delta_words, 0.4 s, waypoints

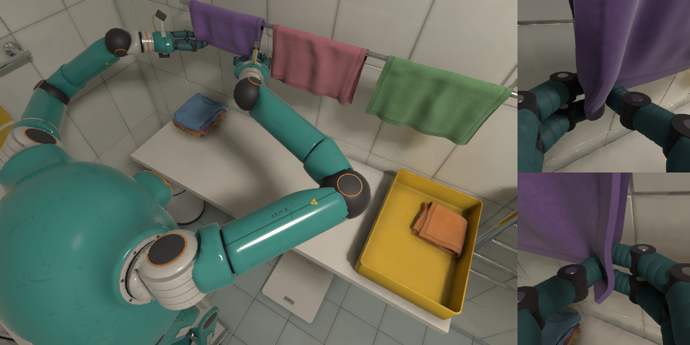R -27 465 764, 1 22 97, 99 15 -4, 0, tips 0 -8 143, 12 8 145, -12 8 145. L -182 465 861, 91 22 37, 40 -13 -91, 1, tips 0 8 143, 12 -9 145, -12 -10 145. Base. Camera 1667, -2 79 61, 100 2 0

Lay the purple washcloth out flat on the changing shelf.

R left 12 down 6 near 20 tipnear 5 ccw 1 tipleft 3t500509496i500493497m500493497 L left 13 down 6 near 19 tipnear 5 ccw 1 tipleft 3 close 1t500491496i500507497m500507497 B500500500
